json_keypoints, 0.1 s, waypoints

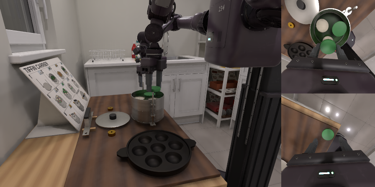R 400 -331 861, -1 0 -100, -77 -64 0, 72. L 377 27 940, -1 0 -100, -68 -74 0, 53. Base. Camera 428 645 1115, 1 -95 -31, -100 0 -2
{"right": {"points": [401.2, -331.5, 980.7, 435.4, -301.2, 860.5, 364.8, -360.6, 860.9]}, "left": {"points": [377.2, 26.7, 1059.9, 351.7, 0.2, 939.9, 401.3, 54.0, 939.8]}, "base": [0.0, 0.0, 0.000]}

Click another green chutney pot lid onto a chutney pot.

{"right": {"points": [400.3, -331.1, 970.5, 435.4, -301.1, 850.5, 364.6, -360.3, 850.5]}, "left": {"points": [375.8, 26.7, 1059.6, 352.5, 2.3, 939.6, 398.1, 51.6, 939.6]}, "base": [0.9, -0.3, -0.001]}
